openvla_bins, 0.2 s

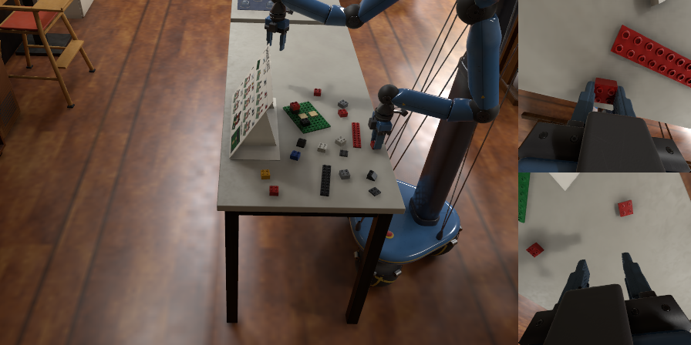R 72 -557 2127, -4 75 66, -87 -35 35, 52. L 459 -116 1902, -4 74 68, -12 -67 73, 30. Base. Camera 1203, 4 -74 -67

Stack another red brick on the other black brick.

101 124 122 130 124 122 140 128 128 128 128 128 128 0 128 128 128
